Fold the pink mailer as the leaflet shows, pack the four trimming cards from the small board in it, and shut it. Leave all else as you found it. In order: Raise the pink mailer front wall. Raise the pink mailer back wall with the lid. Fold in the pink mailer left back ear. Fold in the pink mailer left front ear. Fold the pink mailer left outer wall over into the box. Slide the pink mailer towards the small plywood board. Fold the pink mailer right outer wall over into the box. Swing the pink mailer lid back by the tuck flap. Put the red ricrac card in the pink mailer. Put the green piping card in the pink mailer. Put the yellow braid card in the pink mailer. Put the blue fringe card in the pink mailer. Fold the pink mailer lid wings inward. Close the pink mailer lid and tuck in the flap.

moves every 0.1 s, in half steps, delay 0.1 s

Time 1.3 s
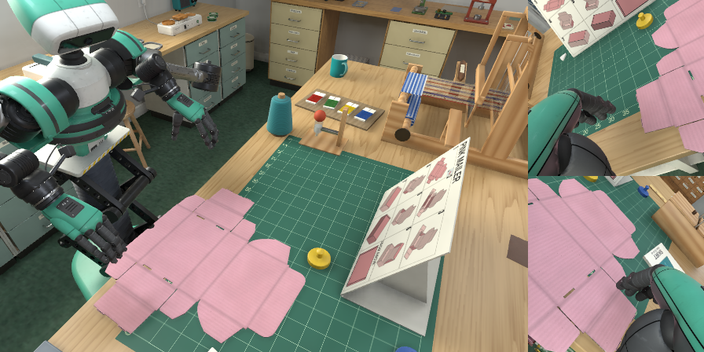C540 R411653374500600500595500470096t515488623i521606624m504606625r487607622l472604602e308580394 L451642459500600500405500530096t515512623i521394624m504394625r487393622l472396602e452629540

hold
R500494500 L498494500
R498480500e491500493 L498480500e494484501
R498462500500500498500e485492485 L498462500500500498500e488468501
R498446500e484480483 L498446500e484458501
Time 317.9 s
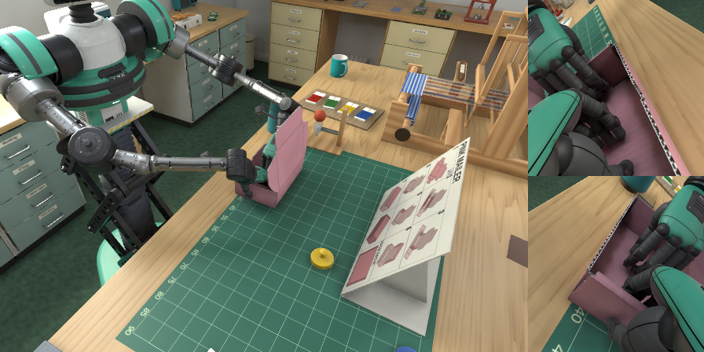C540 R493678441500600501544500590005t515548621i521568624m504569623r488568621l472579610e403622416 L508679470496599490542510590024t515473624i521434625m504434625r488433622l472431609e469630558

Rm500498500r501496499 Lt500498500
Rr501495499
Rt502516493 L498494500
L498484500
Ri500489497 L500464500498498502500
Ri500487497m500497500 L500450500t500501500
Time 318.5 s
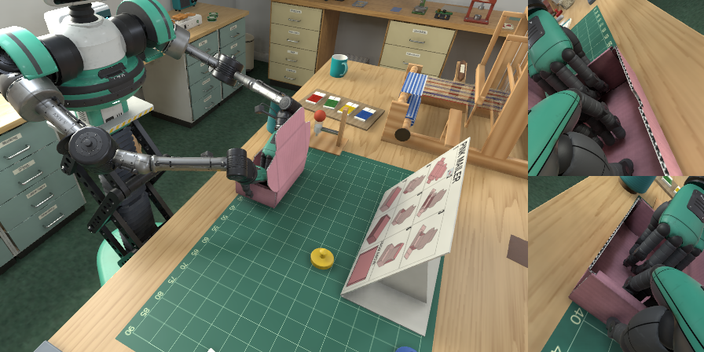C540 R494677441500600501544499590004t516549621i521568624m504569623r488567621l472579610e404622416 L508678470496599490542510590023t515472625i521434625m504434625r488433622l472431609e469630558

Rm500497499 L496444500496494502500
Rm500496499 L492444499496490502500
Rt501516492i499486496 L482450498496484502500
L473454494496480502500
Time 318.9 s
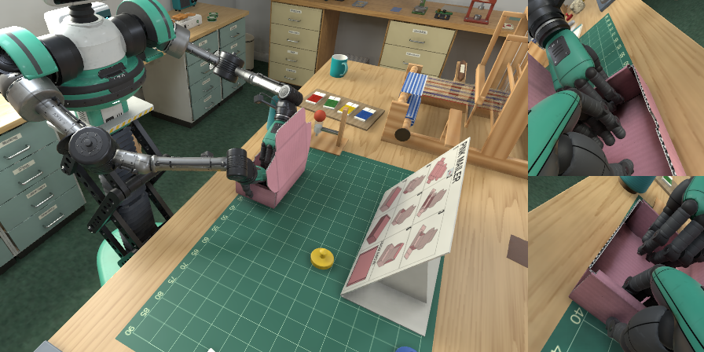C540 R494677441500600501544499590004t516549621i521568625m504568623r488566621l472579610e404622416 L507668470495599488538513592024t515472625i521434625m504434625r488433622l472431609e470628561

L463466493496476502500
Rt501516493 L459478492496472500500
L457492492496470498500
L459498490494470497500
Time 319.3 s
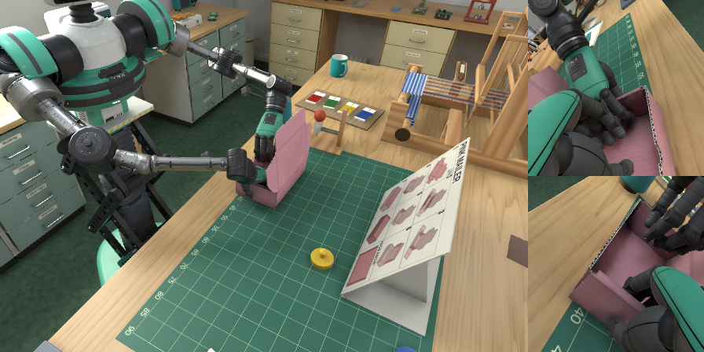C540 R494678441500600501544500590004t516549622i521568625m504568623r488566621l472579610e404622416 L500661469496599485523515596024t515473625i521434625m504434625r488433622l472431609e468627569

Rt501517492i500485496m500495498 L461500490495470494500
L461502492495470494500
L463502491495470492500
L463504491497470490500e490500523
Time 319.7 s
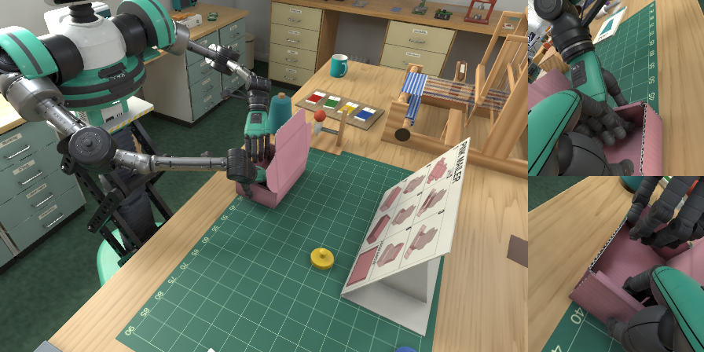C540 R493678441500600501544500590004t516549622i521568625m504568623r488566621l472579610e404622416 L493661467503598482502518598024t515473625i521434625m504434625r488433622l472431609e465628577

L469504491497476490500
L477504494497482494500
L488502495498488496500
hold
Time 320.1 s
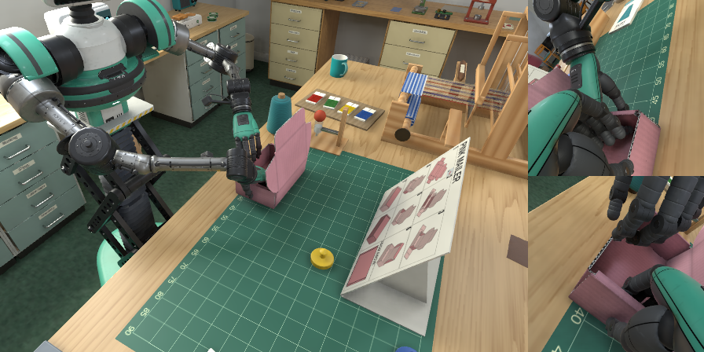C540 R493678441500600501544500590004t516549622i521568625m504567623r488566621l472579610e403622416 L487662465512597481487521597024t515473625i521434625m504434625r488433622l472431609e463629580

Rt500517492m501494498r500496499
hold
hold
Lt502499500i500497500
Lt523489498i501481501m500490503r499497501
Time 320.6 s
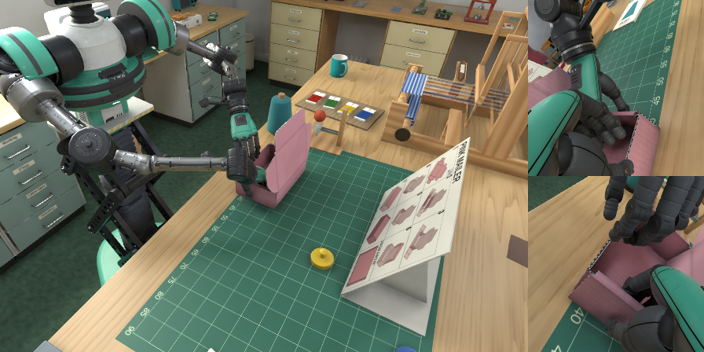C540 R494678441500600501544500590004t516548622i521567625m505567623r488566621l472579610e403622416 L486662465513597481484521596024t515473625i521434625m504434625r488433622l472431609e462629580

Lt544471487i503452493m499464504r498483503l497492500
Lt548453472i504440482m500433492r497453497l493476496
Lt527444459i504449476m501434481r496440486l489458486
Lt499450460i503470479m501455478r497447477l491460480
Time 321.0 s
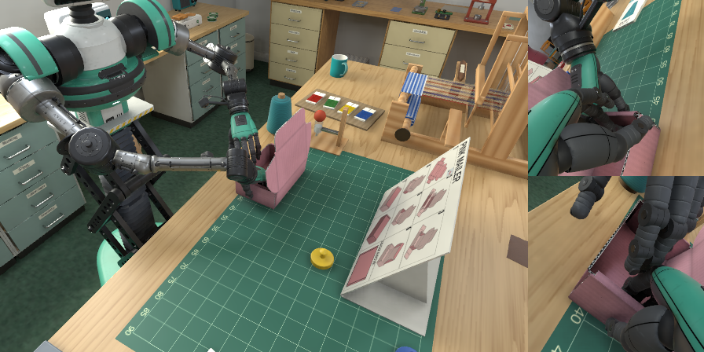C540 R494677440500600501544500590004t516548622i521567625m505567623r488566621l472579610e403622416 L486662465513597481484521597039t566438607i525379615m505388628r485400624l468415608e462629580

L502494498t486468475m499469479r498468480l496474484
Lt494489490m497479485r501483487l499490492
Rt503524487m500496500r500498500 Lt498503505i501504505m497501500r502496497l500498498
Lt495512514i501516514m497554505r504532511l502517511
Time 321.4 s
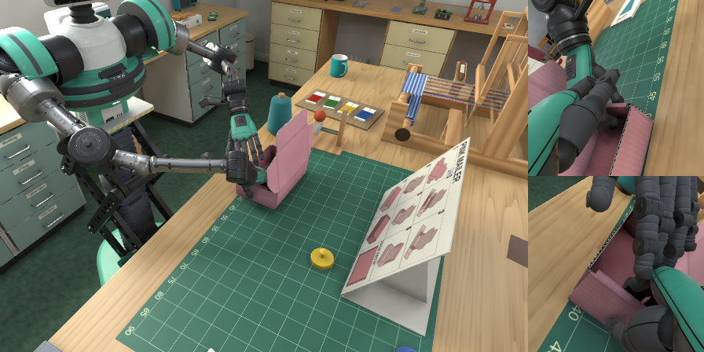C540 R494676439499600504545497589004t516548622i521567625m505567623r488566621l472579610e404621416 L486663466513598483483519597020t560398574i527359599m508368620r481371611l461381590e462629581

R497506512492496499500 Lt485517517i502522517m497589473r508580493l509558511
Ri499484495m500495498r500496499 Lt476517514i502523514m498578445r508585452l516579482
Lt480511507m500536441r504554438l513559456
Lt487506502i500509504r501512456l509522455
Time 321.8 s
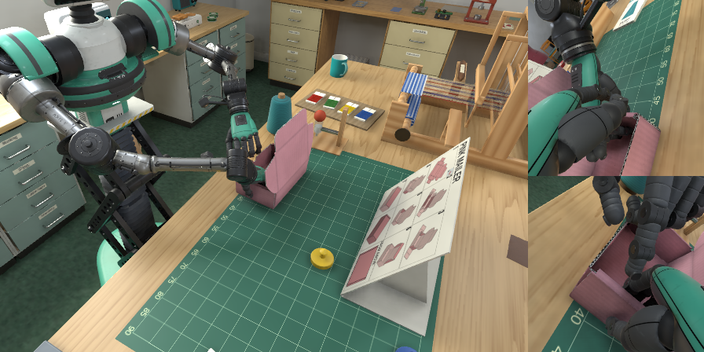C540 R493677441499600501544499590003t516549622i521568625m504568624r488566621l472579610e404622416 L486662465513597481484521596000t540417594i529384618m505460584r489461587l472455590e462629580

Lt496503500l503501478
Lt499502499m500499497r500499496l501499493
Rt501518491i500487496m500496498 L500502500t500502500i500501501
Rt500513494i500490497m500497499r500497499 L498510504
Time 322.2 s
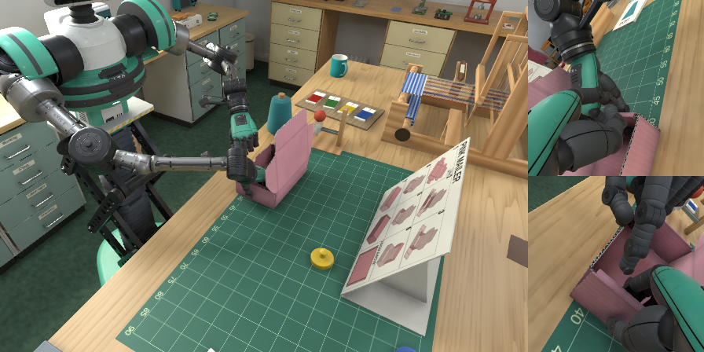C540 R493677441500600501544500590003t516549622i521568625m504568624r487566621l472579610e404622416 L486662465513597481484521596000t533421594i529389621m505460564r490462559l478462555e462629580

Rt500510496i500491498m500498500r500498499 L499518506
R500500500t500508497i500493499m500499500 L499522508
Rt499507497l500501500 L501522508
Rt499507497r500499500 L503518506
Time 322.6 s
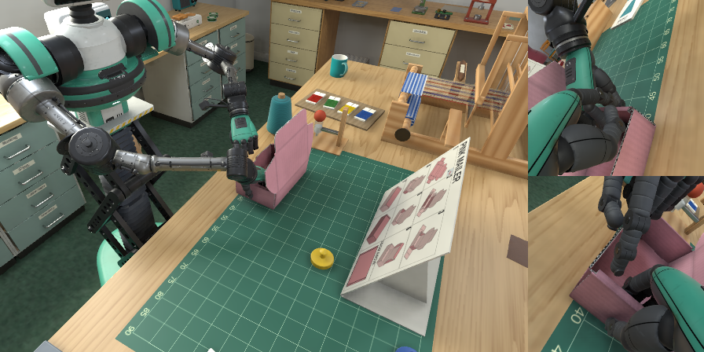C540 R493678441500600500544500590005t516548623i521569626m504568624r487566621l472579610e404622416 L486665466513597481484521596000t533422595i529390621m505459564r490462559l478462555e461629581

Rt499506497i500494498m500499499 L502514504
Rt499506498 L500510502
Rt499505498l500501500 L500508502
Ri500495499
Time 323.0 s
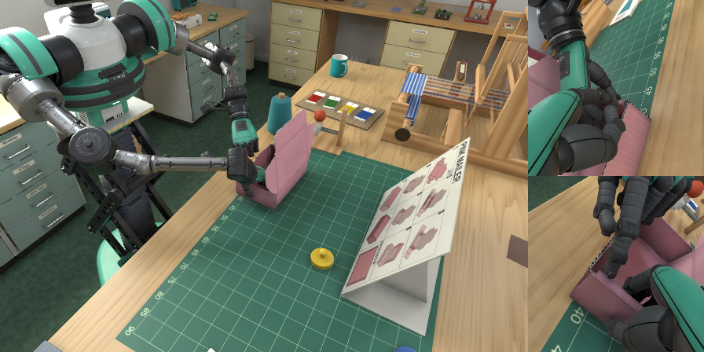C540 R494678441500600500544500590005t516548623i521569625m504568624r487566621l472579610e404622416 L487668467513597481484521596000t533422595i529390621m505459564r490462559l478462555e461630582

Rm500500501
Rl500501500
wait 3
R498498500
R496496500
R496496500t499504498m500499499l500501500
hold
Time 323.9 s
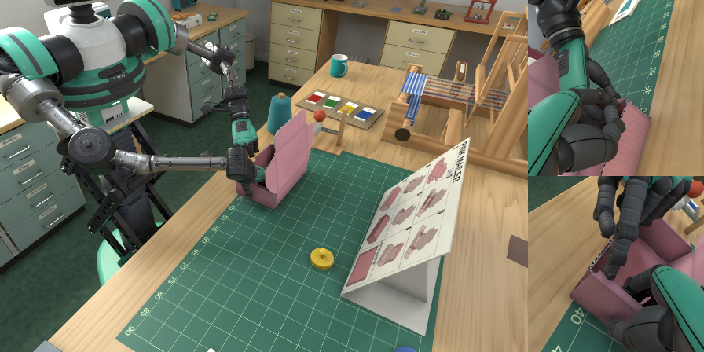C540 R493677441500600500544500590006t516548623i521569625m504569625r487566622l472581610e403622416 L487668467513597481484521596000t533422595i529390621m505459564r490462559l478462555e460630582

Rm500501500
Rt499505498l500501500
hold
L500502498
Rr501499500l500501500 L500508496
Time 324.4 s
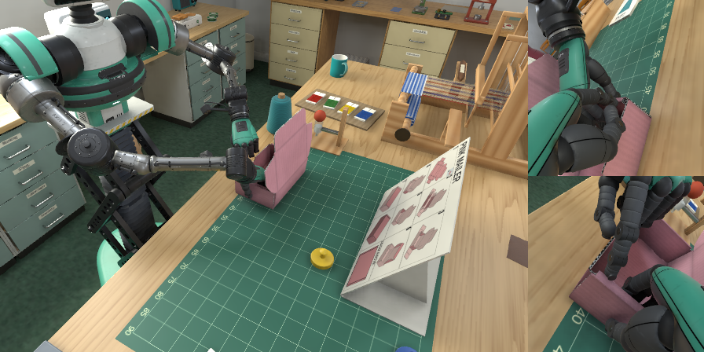C540 R493677441500600500544500590006t515547623i521569625m504569625r487566622l472582610e403622416 L487668467513597481484521596000t533422595i529390621m505459564r490462559l478462555e460630582

L499514494
Ri500496499 L500516496
Rl501501500 L500514498
Rt501507498i500498500r500498499 L500514500i499503501
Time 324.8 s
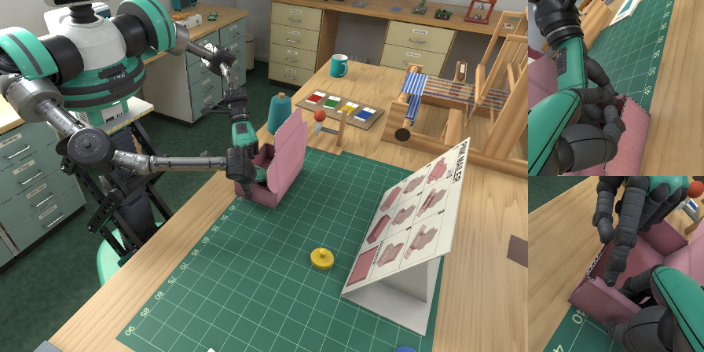C540 R493677441500600500544500590007t514546623i521567625m504569625r488567622l472583610e403622416 L487670466514597480484522596000t533422595i530387620m505459564r490462559l478462555e460631581

Rl500501500
Rl500501500 L500514500i498505502
Rt502508497r500499500 L500514500i498507502
Rm500499500l500501500
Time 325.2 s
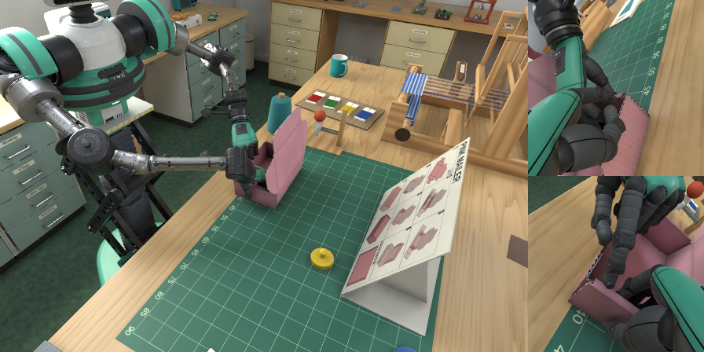C540 R493677441500600500544500590007t513546624i521567625m504569625r488566621l472585610e403622416 L487671466514597478485524596000t533422595i530385619m505459564r490462559l478462555e460631582

Rt503509497 L502516502i498508503
Rt503508497l500501500 Li498506503
L502516502i498507503
Rt503509497 L502516500i498509504
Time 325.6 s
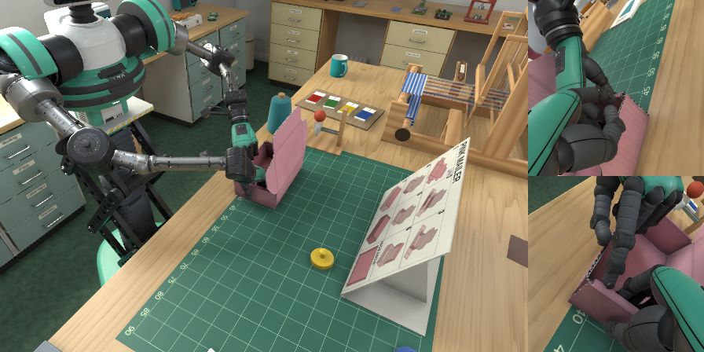C540 R493677441500600500544500590007t514546624i521567625m504568625r488566622l472586610e403622416 L487671466514596477485525596000t533422595i530384619m505459564r490462559l478462555e460631582

Rl500501500 L502516500i498510504
Ri499498499 Li498511504
L502516502i497513505
Rl500501500
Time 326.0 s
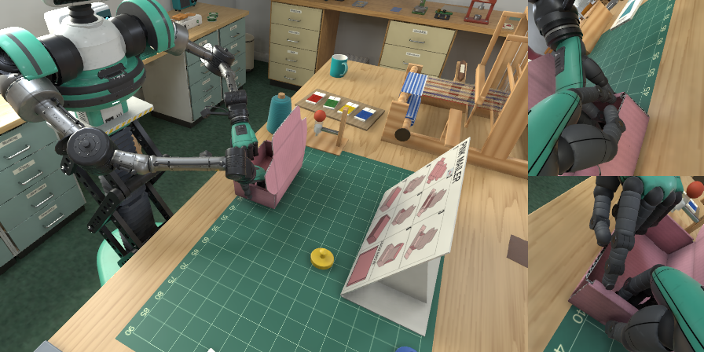C540 R493677441500600500544500590007t514546624i521567625m504568625r488566622l472587610e403622416 L487671466514596477485525596000t533422595i530385619m505459564r490462559l478462555e459631582

Li497514505
Rt504512495i500496499r500498499 L502516502i498515505
Rt506525487i500489497m500496498r500496499 L500506504i498516505
Rt508537476i500481494m500491497r500494498 L501494508i498516505
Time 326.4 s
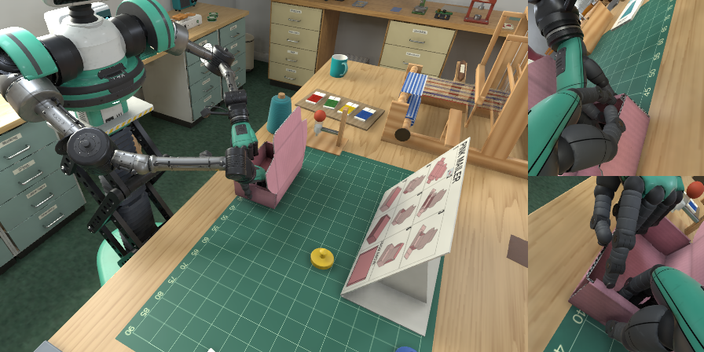C540 R493677441500600500544500590006t514547624i520567625m504568625r488567622l472588609e403622416 L487671466514596477485525596000t533422595i529387620m505459564r490462559l478462555e459631582

Rt508539474i500479493m500490497 L501474512510498503500i499516505
Rt507537475m500491497r500493498 L503454516506496503500
Ri499477492 L506438520503490506500i500506502
L508436521499484512500i501492498
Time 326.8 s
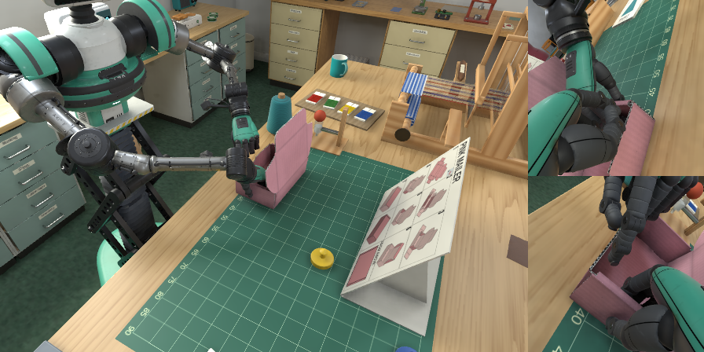C540 R493677441500600501544500590003t516550622i522568625m504567624r488566621l472588610e403622416 L487664468512597480482522596000t533422595i527403625m505459564r490462559l478462555e461629583

L510438519499478514500i501490497
L509442513499474512500i501490497
L509442505499470508500i501494498
L510442499500470504500
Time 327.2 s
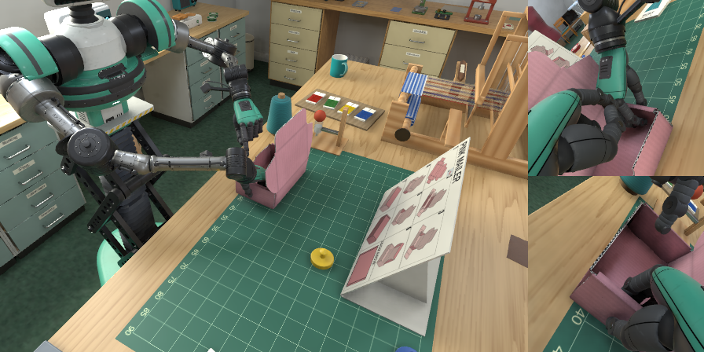C540 R493677441500600501544500590003t516550622i521568625m504567624r487566621l472588610e403622416 L489652472507598480466521592000t533422595i528392622m505459564r490462559l478462555e462625585

L511442491502470502500
L513446487504470502500
L514452483504468502500
L516458480504470502500
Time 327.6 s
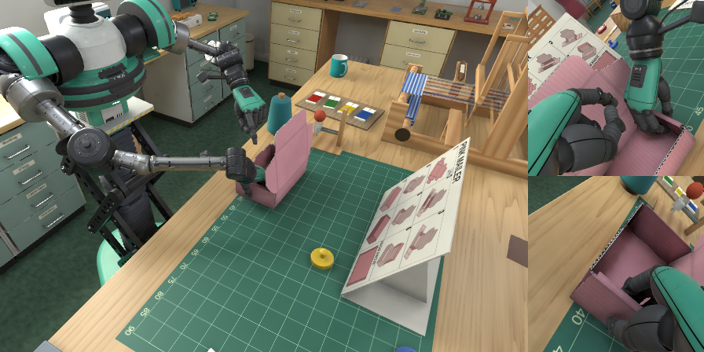C540 R493677441500600501544500590003t516550622i521568625m504567624r487566621l472588610e403622416 L491641470509598483446519582000t533422595i529390621m505459564r490462559l478462555e465625580

L514466483502476500500
L511476485502482500500
L505488491502488500500
hold
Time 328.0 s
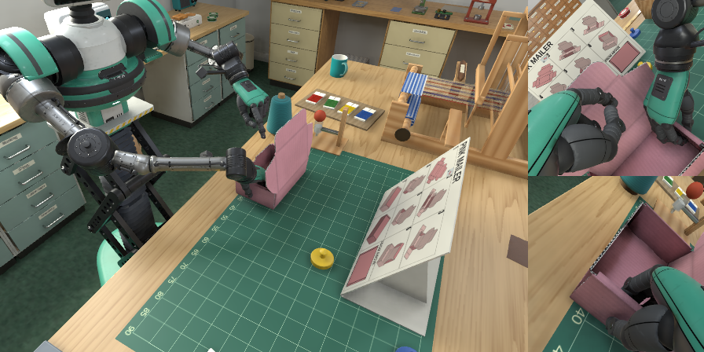C540 R493677441500600501544500590003t516550622i521568625m504567624r487566621l472588610e403622416 L494635467511599487434517573000t533422595i529390621m505459564r490462559l478462555e469626570

hold
hold
Lt500501501
Lt499513514i498501501m500502511r500501503l500501500
Lt495539528i495502502m500493538r500502526l502505511
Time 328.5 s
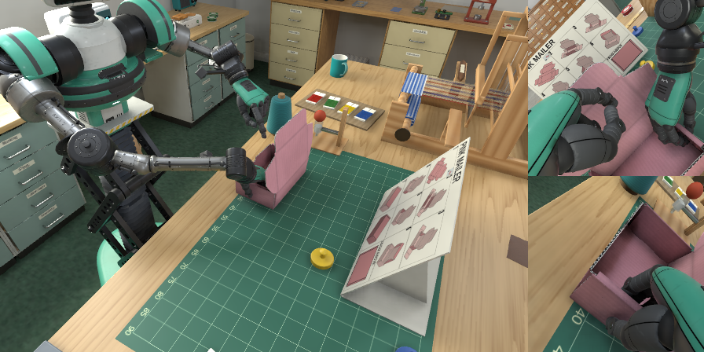C540 R493677441500600501544500590003t516550622i521568625m504567624r487565621l472588610e403622416 L494635467511599487433517572000t533423595i529390621m505460564r490462559l478462555e469626568

Lt488573528i493504502m499464556r498479555l500497537
Lt486568516i494504502m498441547r497447558l496464552
Lt487552501m498448523r498436535l489434535
Lt492526496m501470504l495437509
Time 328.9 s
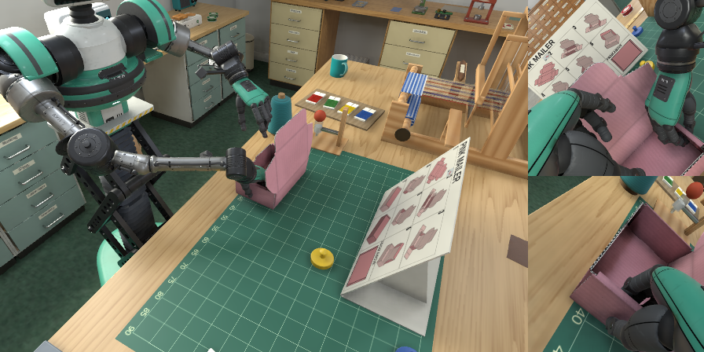C540 R493677441500600501544500590003t516550622i521568625m504567624r487565621l472588610e403622416 L494635467511599487433517572073t521494627i521393624m504417624r488430621l472448604e469626569

Lt496513497m500484500r500479499l501468495
Lt499505499r500488498l502491496
Lm500495500l500496498
Ll500496498
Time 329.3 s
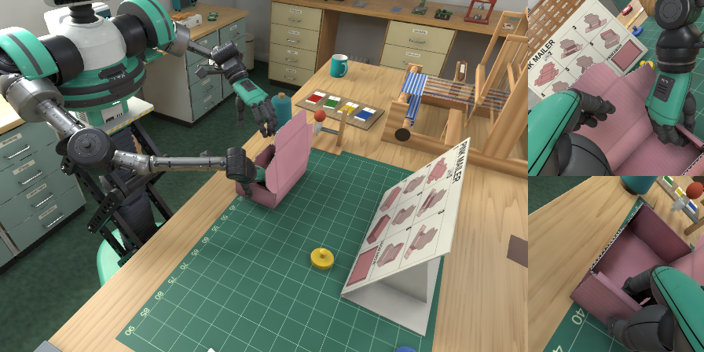C540 R493677441500600501544500590003t516550622i521568625m504567624r487565621l472588610e403622416 L494635467511599487433517572096t515512623i521394624m504394626r488395622l472399604e469626569

L500494498t500491501i500504501m500505500r500506500l500501501
L504484496500498500500t500488501i500510501m500511500r500512500l501507504
L509474493500494500500t500488501i500512501m500512500r500512500l501508504
L515464491500488500500t500488500i500512500m500512500r500512500l500508504
